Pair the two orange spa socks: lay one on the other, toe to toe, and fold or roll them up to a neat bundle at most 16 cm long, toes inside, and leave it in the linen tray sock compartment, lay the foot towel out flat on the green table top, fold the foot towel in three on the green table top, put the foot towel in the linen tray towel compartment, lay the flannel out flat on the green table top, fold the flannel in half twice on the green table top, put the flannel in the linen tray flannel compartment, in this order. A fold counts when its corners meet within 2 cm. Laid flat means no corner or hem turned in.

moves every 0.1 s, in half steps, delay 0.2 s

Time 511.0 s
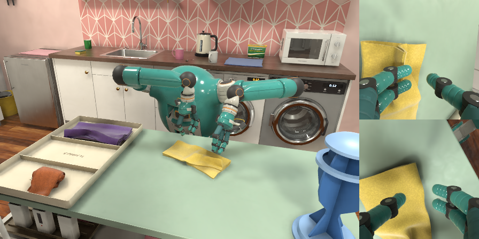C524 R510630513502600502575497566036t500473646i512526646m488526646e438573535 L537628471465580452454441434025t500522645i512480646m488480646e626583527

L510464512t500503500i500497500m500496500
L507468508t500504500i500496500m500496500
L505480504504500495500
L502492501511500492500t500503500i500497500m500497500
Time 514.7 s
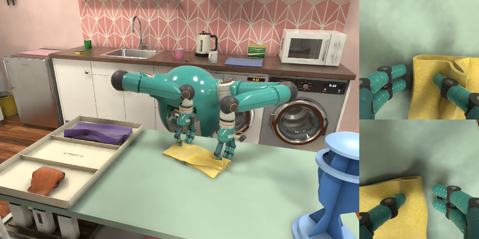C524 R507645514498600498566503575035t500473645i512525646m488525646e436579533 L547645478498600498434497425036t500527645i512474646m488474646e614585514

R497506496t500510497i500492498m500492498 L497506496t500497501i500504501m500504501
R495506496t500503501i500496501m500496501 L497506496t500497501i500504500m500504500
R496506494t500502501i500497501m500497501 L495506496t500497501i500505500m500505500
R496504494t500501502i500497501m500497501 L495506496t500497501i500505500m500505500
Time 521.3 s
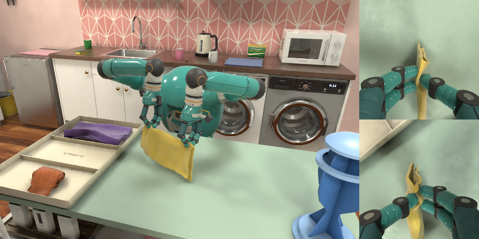C524 R472614492491599492570512570001t500490643i512508645m488509646e419568543 L509614454491599492429488430000t500509643i512492645m488491646e574576499

R522522504 L522526504
R524522505 L525522503
R524522505 L525520503
R523522507 L524520505501500498500
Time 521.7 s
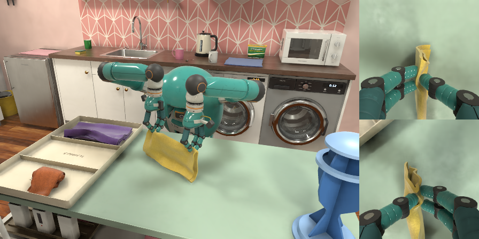C524 R475619493497600497570504571001t500491643i512508645m488509646e420571541 L513620455496600496429495430000t500509643i512492645m488491646e575579498

R522522509 L525520508
R522520509 L522520509
R522520509 L522520509
R521522512 L521520512
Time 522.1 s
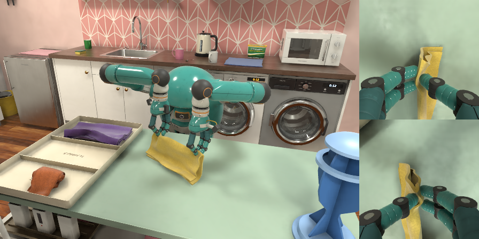C524 R481624494496600497570505571001t500491643i512508645m488509646e422573540 L518624456497600497429495430000t500509643i512492645m488491646e581580499

R520522514 L520520514
R521520517 L517520515
R520518519 L518520518e527500509
R518518518 L518518518
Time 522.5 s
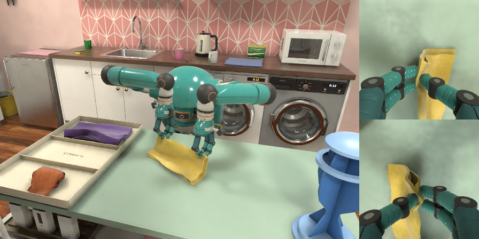C524 R485629497496600497571505571001t500491643i512508645m488509646e424574538 L523628459497600497429495430000t500509643i512492645m488491646e587582500

R520518519 L518516518
R520518519496500503500 L520518519497500505500
R520518519492500507500 L519518520493500510500
R519516520490500511500 L521518521491500509500
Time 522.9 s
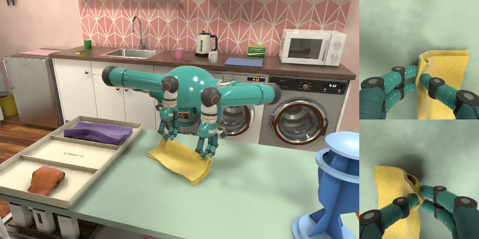C524 R490633501496600497570505571001t500491643i512508645m488509646e425575537 L527633463497600497429495430000t500509643i512492645m488491646e593583502

R519516520490500511500 L521516521491500509500
R519516520491500509500 L522516519490500511500
R520514519491500509500 L520514519490500511500
R518512518490500511500 L520512519491500509500
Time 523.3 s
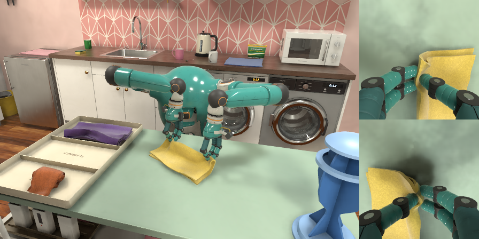C524 R493637505490599490570514570001t500490643i512508645m488509646e429574536 L531636467490599490430486430000t500509643i512492645m488491646e603584506

R516510517488500510500 L519512516491500509500
R513508515489500508500 L515510514490500511500
R512508512491500509500 L513508515490500511500
R510508512490500511500 L512506512490500511500
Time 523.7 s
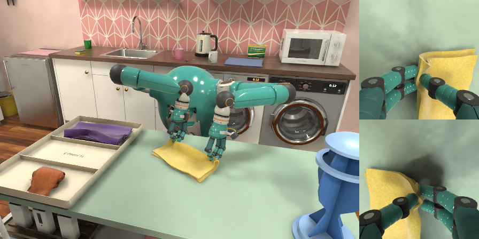C524 R497639509483597483568525569001t500490643i512508645m488509646e435572536 L535639471483597483431476432000t500509643i512492645m488491646e612585512

R510506512490500511500 L511506510490500511500
R508502511491500509500 L507506508493500510500
R505502507491500509500i500484492 L506504505493500510500
R503502504495500506500 L504502502495500506500
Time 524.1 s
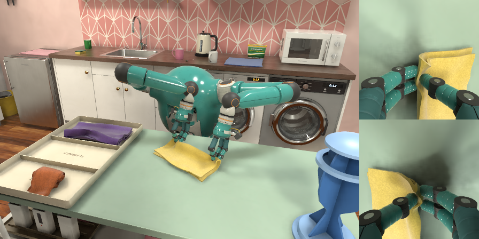C524 R499641511476594476566534567001t500490643i512508645m488509646e441570535 L537641474475594475433465434000t500509643i512492645m488491646e619586519

L502500501
Rt500521488
hold
Rt500521489 L502500501
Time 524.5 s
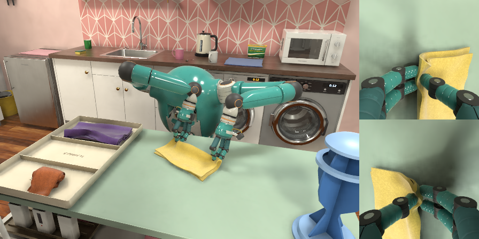C524 R500641512472592472564540565001t500490643i512508645m488509645e444569535 L538641474471592472435460435000t500509643i512492645m488491646e622586522

R503500504t500515493i500489495m500487495e505492503 L503500504t500485492i500511494m500512494
R505500507t500502499i500500499m500499499 L505500507t500498499i500500499m500501499
R510498512t500493502i500508501m500507501 L509498509t500508502i500492501m500493501
R514498513t500493502i500508501m500507501 L513496511t500508502i500492501m500493501
R515494514501500498500t500487501i500514501m500513500 L514492513501500498500t500514502i500487501m500488501
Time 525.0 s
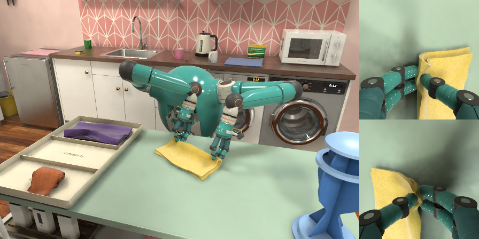C524 R501641513472592472565540565002t500489644i512508645m488509646e445568536 L538641475471592472435460435001t500510643i512491645m488491646e623585522

R517492515504500497500t500495500i500506500m500505500 L514488516502500496500t500506501i500494501m500495500
R513486515505500494500t500492500i500509500m500509500 L515484514505500494500t500509500i500491500m500491500
R510480512509500491500t500496500i500504500m500504500 L513480511509500491500t500503500i500496500m500496500
R505472507512500488500t500491500i500509500m500509500 L507476508513500486500t500509500i500491500m500490500
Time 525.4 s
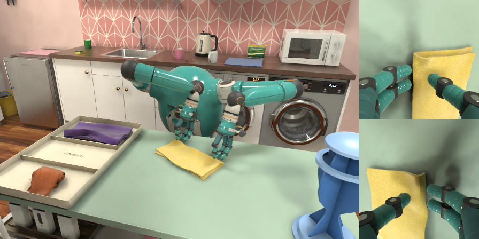C524 R504640516473592473565538566024t500479645i512520646m488520646e447567536 L541640478472592473435461435024t500521646i512480646m488481647e625585525

R504470502516500486500t500496500i500504500m500504500 L500470504517500484500t500503500i500496500m500496500
R496466494518502482500t500490500i500510500m500510500 L495466497518500482500t500510500i500490500m500490500
R490464488519502480500t500496500i500504500m500504500 L489464490519500480500t500503500i500497500m500497500
R484466483519500480500t500490500i500510500m500510500 L484466483518500482500t500510500i500490500m500490500e442486454
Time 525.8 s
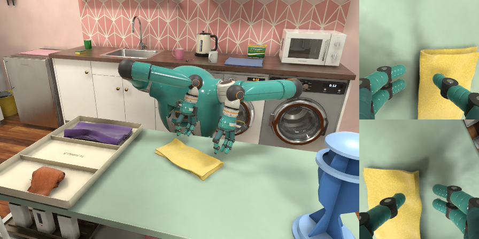C524 R506634518481596481568527568039t500471646i512527646m488527646e443567536 L543634480481596481432473432039t500529646i512473647m488473647e622583522

R481472480517498484500t500497500i500504500m500504500 L480470481515500483500t500503500i500497500m500496500
R485484481509496491500t500493500i500507500m500508500 L487482491510496489500t500508500i500492500m500492500
R491492487504494497500m500505500 L497492501504492495500
R493496488500490500500 L504496506500488500500
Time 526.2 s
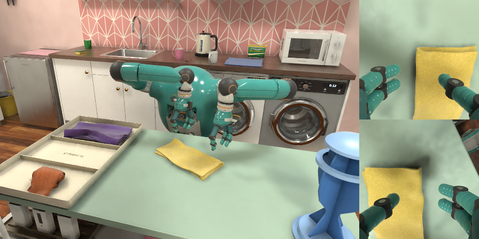C524 R503627515494600495570508571055t500463646i512536646m488535646e434569537 L540627477494600494429491430055t500536646i512465647m488465647e611581512

R492496485500486500500 L502496510499486502500
R488494479501482498500 L498496513502482501500
R488494474501478498500 L498496513502480501500
R488496470503474499500 L499496515502476501500
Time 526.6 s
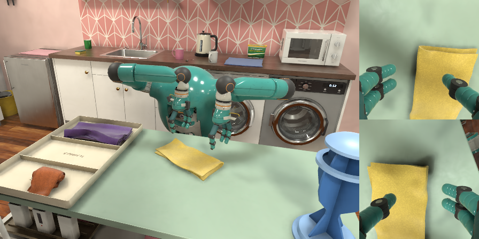C524 R501626512496600496565506576064t500459646i512540646m488540646e432571537 L540626478495600495435493424064t500541646i512460647m488460647e610580512

R489496468502472501500 L497496519502472501500
R490496466500470500500 L495498520502470501500
R491496464501468498500 L492498521502468501500
R493496465503468499500 L490498520502468501500
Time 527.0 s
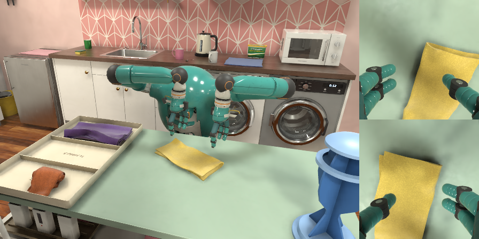C524 R498625506497600497550504587064t500459646i512540646m488540646e431573536 L540625482495600496450494414064t500542646i512460647m488460647e610580512

R495498464503466499500 L489498519504466502500
R497500465501466498500 L487498518504466502500
R499500466501466498500 L486498520502468501500e494488499
R500500469501468498500 L484498519502468501500
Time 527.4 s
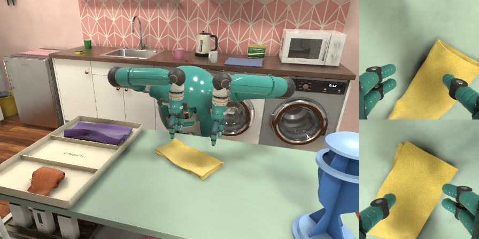C524 R497624498499600498527502596064t500459646i512540646m488540646e432576535 L538624486496600496473495404064t500542646i512460647m488460647e610579512

R502500470501468498500 L483500516502468501500
R505500471503466499500 L481500515502468501500
R507500472503466499500 L480498513504466502500
R508502475501468498500 L481500511504466502500
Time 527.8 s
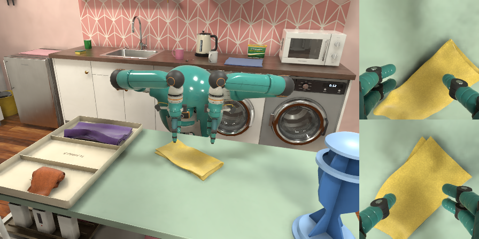C524 R497624491501600499502501600064t500459646i512540646m488540646e436578533 L534624490496600497497496400065t500542646i512460647m488460647e608577512

R509502478500468500500 L480502508502468501500
R511504478500466500500 L478506509502468501500
R510506480501466498500 L477508506502466501500
R511510483501468498500 L477508506501466503500
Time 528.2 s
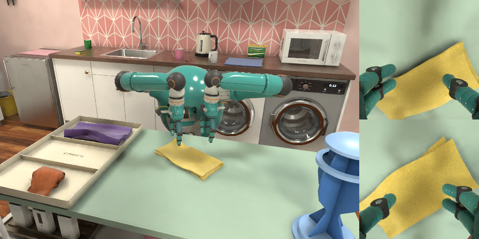C524 R499624486501600502478499597064t500459646i512540646m488540646e441579532 L530624493496600497522498402065t500542646i512460647m488460647e605577510

R511510483501468498500 L476508504501468503500e485492495
R511510486503468499500 L479510503504470502500
R512510490503470499500 L479508501504472502500
R509508491501474498500 L480508499502474501500
